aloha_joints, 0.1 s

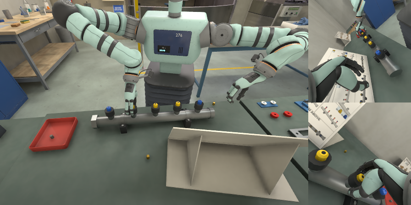R joints 109 58 -109 132 -156 79 -90, 440 -125 110, 0 0 -100, 100 -1 0, 46, tips 12 10 105, 20 69 106, 5 69 106. L joints 25 92 -9 124 127 -70 -3, 396 279 189, 0 0 -100, -50 87 0, 25, tips 13 -21 105, 20 -58 106, 6 -58 106. Torso joints 235. Base. Camera 860 45 528, -75 -13 -65, -18 98 0
[0.430, 1.599, -0.162, 2.171, 2.224, -1.215, -0.047, 0.31, 0.013, -0.021, 0.105, 0.020, -0.058, 0.106, 0.006, -0.058, 0.106, 1.900, 1.019, -1.909, 2.310, -2.719, 1.387, -1.573, 0.57, 0.012, 0.010, 0.105, 0.020, 0.069, 0.106, 0.005, 0.069, 0.106, 0.235, 0.000, 0.000, 0.000]

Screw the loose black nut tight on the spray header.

[0.430, 1.599, -0.161, 2.172, 2.224, -1.214, -0.047, 0.30, 0.013, -0.021, 0.105, 0.020, -0.058, 0.106, 0.006, -0.058, 0.106, 1.899, 1.020, -1.908, 2.309, -2.719, 1.389, -1.570, 0.53, 0.012, 0.013, 0.105, 0.020, 0.066, 0.106, 0.005, 0.066, 0.106, 0.235, 0.000, 0.000, 0.000]
